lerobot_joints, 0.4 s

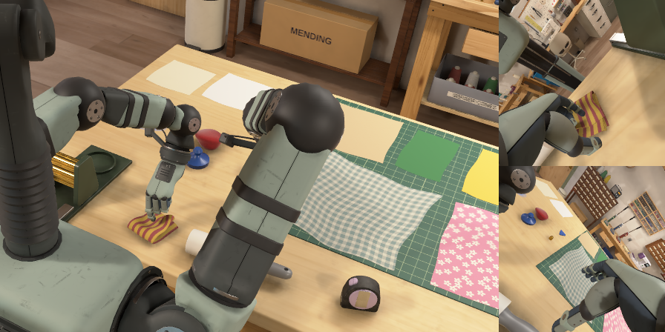R joints 150 11 28 109 30 -6 -2, 545 -138 207, 0 0 -100, 100 0 0, 81, tips 13 -10 103, 18 89 104, 3 90 105, -11 90 102. L joints 104 -7 8 50 -15 -85 -152, 528 112 30, 8 1 -100, 99 7 8, 28, tips 13 -11 104, 13 -67 105, 5 -37 63, -8 -34 56. Torso joints 766. Camera -358 -437 967, 73 29 -61, 43 -90 9
{"right_j1.pos": 149.8, "right_j2.pos": 11.4, "right_j3.pos": 27.5, "right_j4.pos": 109.2, "right_j5.pos": 29.8, "right_j6.pos": -5.8, "right_j7.pos": -2.3, "right_grip.pos": 100, "right_thumb_x.pos": 12.5, "right_thumb_y.pos": -10.3, "right_thumb_z.pos": 103.3, "right_index_x.pos": 17.8, "right_index_y.pos": 89.0, "right_index_z.pos": 104.3, "right_middle_x.pos": 3.3, "right_middle_y.pos": 89.6, "right_middle_z.pos": 105.3, "right_ring_x.pos": -10.6, "right_ring_y.pos": 89.9, "right_ring_z.pos": 102.2, "left_j1.pos": 104.2, "left_j2.pos": -6.6, "left_j3.pos": 7.8, "left_j4.pos": 50.4, "left_j5.pos": -14.7, "left_j6.pos": -84.8, "left_j7.pos": -151.7, "left_grip.pos": 35, "left_thumb_x.pos": 12.6, "left_thumb_y.pos": -11.4, "left_thumb_z.pos": 104.2, "left_index_x.pos": 13.0, "left_index_y.pos": -67.4, "left_index_z.pos": 105.1, "left_middle_x.pos": 5.3, "left_middle_y.pos": -36.6, "left_middle_z.pos": 62.6, "left_ring_x.pos": -8.4, "left_ring_y.pos": -34.0, "left_ring_z.pos": 55.7, "t1.pos": 765.6}

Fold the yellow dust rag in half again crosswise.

{"right_j1.pos": 149.7, "right_j2.pos": 11.4, "right_j3.pos": 27.5, "right_j4.pos": 109.0, "right_j5.pos": 29.8, "right_j6.pos": -5.9, "right_j7.pos": -2.3, "right_grip.pos": 100, "right_thumb_x.pos": 12.5, "right_thumb_y.pos": -10.3, "right_thumb_z.pos": 103.3, "right_index_x.pos": 17.8, "right_index_y.pos": 89.0, "right_index_z.pos": 104.3, "right_middle_x.pos": 3.3, "right_middle_y.pos": 89.6, "right_middle_z.pos": 105.3, "right_ring_x.pos": -10.6, "right_ring_y.pos": 89.9, "right_ring_z.pos": 102.2, "left_j1.pos": 120.2, "left_j2.pos": -8.1, "left_j3.pos": 1.1, "left_j4.pos": 78.6, "left_j5.pos": -18.5, "left_j6.pos": -63.2, "left_j7.pos": -151.9, "left_grip.pos": 35, "left_thumb_x.pos": 12.7, "left_thumb_y.pos": -11.1, "left_thumb_z.pos": 104.2, "left_index_x.pos": 13.1, "left_index_y.pos": -67.7, "left_index_z.pos": 105.1, "left_middle_x.pos": 5.3, "left_middle_y.pos": -36.6, "left_middle_z.pos": 62.6, "left_ring_x.pos": -8.3, "left_ring_y.pos": -34.0, "left_ring_z.pos": 55.8, "t1.pos": 765.6}
